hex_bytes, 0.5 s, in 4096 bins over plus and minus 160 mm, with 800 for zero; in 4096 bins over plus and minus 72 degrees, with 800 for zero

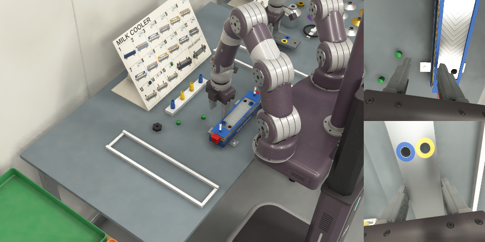R 386 1395 1810, 0 100 1, -56 0 -83, 58. L 135 1361 1321, 1 100 1, 69 0 -72, 48. Base. Camera 1445, 0 73 68, 100 0 0

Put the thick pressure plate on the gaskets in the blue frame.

95DDEE6CD7FF7FD5AD7B52D93EB8867FD7FA95E7D5800800800
